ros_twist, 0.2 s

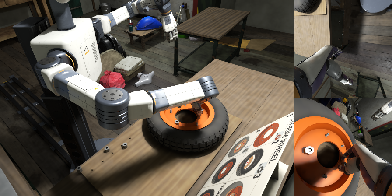R 622 -140 82, 25 9 -97, -42 91 -2, 11, tips 15 28 125, 15 64 125, 7 43 74, -10 40 66, -22 39 60. L 460 406 227, 4 73 -68, -27 67 70, 96, tips 15 12 123, 21 -105 124, 4 -106 125, -13 -107 121, -28 -104 103. Base. Camera 543 -835 700, -15 77 -62, 99 14 -7

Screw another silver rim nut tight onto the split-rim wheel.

right_twist: {linear: {x: 0.112, y: 0.007, z: -0.001}, angular: {x: 0.00, y: 0.00, z: 0.00}}
right_gripper: {position: 0.009}
right_thumb: {thumb_x: 0.000, thumb_y: 0.000, thumb_z: 0.000}
right_index: {index_x: 0.000, index_y: 0.000, index_z: 0.000}
right_middle: {middle_x: 0.000, middle_y: 0.000, middle_z: 0.000}
right_ring: {ring_x: 0.000, ring_y: 0.000, ring_z: 0.000}
right_little: {little_x: 0.000, little_y: 0.000, little_z: 0.000}
left_twist: {linear: {x: 0.000, y: 0.000, z: 0.000}, angular: {x: 0.00, y: 0.00, z: 0.00}}
left_gripper: {position: 0.096}
left_thumb: {thumb_x: 0.000, thumb_y: 0.000, thumb_z: 0.000}
left_index: {index_x: 0.000, index_y: 0.000, index_z: 0.000}
left_middle: {middle_x: 0.000, middle_y: 0.000, middle_z: 0.000}
left_ring: {ring_x: 0.000, ring_y: 0.000, ring_z: 0.000}
left_little: {little_x: 0.000, little_y: 0.000, little_z: 0.000}
cmd_vel: {linear: {x: 0.000, y: 0.000}, angular: {z: 0.00}}
